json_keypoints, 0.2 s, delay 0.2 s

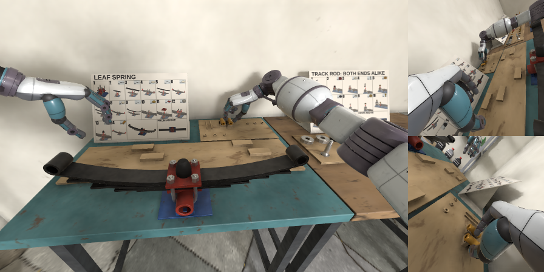R 1002 -196 47, 25 25 -93, -1 97 26, 13, tips 21 34 153, 23 81 155, 9 54 93. L 718 298 170, 17 -20 -97, -63 73 -26, 57, tips 21 -19 153, 30 -97 155, 6 -96 155. Base. Head -4 31. Camera 272 -6 387, 85 -6 -52, -7 -100 0
{"right": {"points": [971.9, -226.2, 159.2, 1002.4, -211.5, 42.9, 1002.1, -179.8, 51.5], "thumb": [21.4, 34.3, 152.9], "index": [23.0, 81.1, 154.5], "middle": [8.5, 54.0, 92.6]}, "left": {"points": [697.9, 321.8, 285.4, 694.1, 326.2, 159.5, 742.5, 269.8, 179.7], "thumb": [21.3, -19.0, 152.9], "index": [29.9, -96.7, 154.8], "middle": [5.8, -96.1, 154.7]}, "base": [0.0, 0.0, 0.000], "head": [-0.070, 0.542]}

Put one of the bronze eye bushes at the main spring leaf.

{"right": {"points": [972.6, -225.2, 154.2, 1003.0, -210.9, 37.8, 1002.7, -178.4, 46.6], "thumb": [21.5, 33.3, 153.1], "index": [22.3, 82.3, 154.6], "middle": [8.5, 54.0, 93.0]}, "left": {"points": [698.0, 321.8, 285.3, 694.3, 326.1, 159.4, 742.6, 270.0, 179.5], "thumb": [21.3, -19.3, 152.8], "index": [29.8, -96.6, 154.8], "middle": [5.8, -96.0, 154.7]}, "base": [0.0, 0.1, 0.000]}
